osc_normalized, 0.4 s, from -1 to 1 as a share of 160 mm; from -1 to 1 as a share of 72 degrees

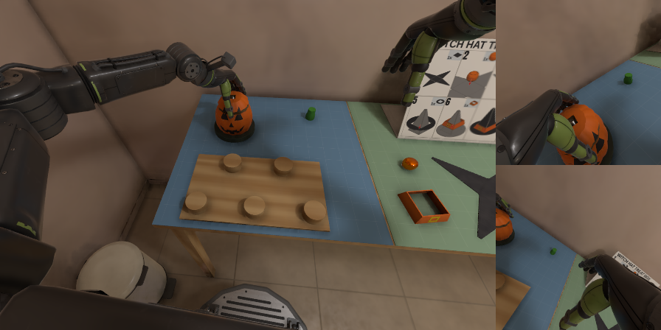R 511 -218 296, 0 0 -100, 100 0 0, 96, tips 15 -12 123, 21 106 124, 4 106 125, -13 107 122, -28 104 102. L 654 130 113, 2 -34 -94, -99 14 -8, 95, tips 15 11 123, 21 -102 125, 4 -96 126, -12 -94 122, -28 -96 107. Base. Camera 97 11 514, 61 9 -79, 15 -99 0

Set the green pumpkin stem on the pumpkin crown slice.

[0.003, 0.000, -0.002, 0.000, 0.000, 0.000, -1.00, 0.000, 0.000, 0.000, 0.000, 0.000, 0.000, 0.000, 0.000, 0.000, 0.000, 0.000, 0.000, 0.000, 0.000, 0.000, -0.116, -0.012, 0.284, 0.054, 0.006, 0.000, -1.00, 0.000, -0.049, 0.011, 0.000, 0.007, 0.002, -0.001, -0.028, 0.001, -0.001, -0.018, -0.003, 0.001, -0.005, -0.007, 0.000, 0.000, 0.000]
